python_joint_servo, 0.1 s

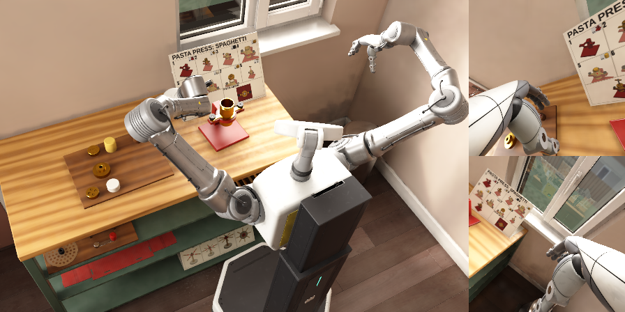R joints 42 147 -51 101 -31 55 155, 384 -544 348, 0 0 -100, 100 0 0, 104, tips 9 -10 133, 25 112 135, 7 113 135, -11 113 131. L joints 135 60 -125 127 80 -63 112, 604 175 202, -1 0 -100, -92 -39 1, 69, tips 12 -8 134, 26 -94 136, 7 -94 135, -11 -44 71. Torso joints 580. Base. Camera -575 711 1554, 51 -36 -78, -51 -86 6
right.servo_j([0.728, 2.562, -0.885, 1.769, -0.541, 0.959, 2.697])
right.gripper.move(0.104)
right.move_thumb(0.009, -0.010, 0.133)
right.move_index(0.025, 0.112, 0.135)
right.move_middle(0.007, 0.113, 0.135)
right.move_ring(-0.011, 0.113, 0.131)
left.servo_j([2.362, 1.052, -2.183, 2.224, 1.401, -1.092, 1.959])
left.gripper.move(0.069)
left.move_thumb(0.012, -0.008, 0.134)
left.move_index(0.026, -0.094, 0.136)
left.move_middle(0.007, -0.094, 0.135)
left.move_ring(-0.011, -0.044, 0.071)
torso.move(0.580)
base.move(0.000, 0.000, 0.000)

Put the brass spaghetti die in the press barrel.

right.servo_j([0.727, 2.563, -0.885, 1.768, -0.541, 0.960, 2.696])
left.servo_j([2.262, 1.180, -2.170, 2.196, 1.309, -1.097, 1.845])
left.move_thumb(0.011, -0.008, 0.134)
left.move_index(0.026, -0.093, 0.135)
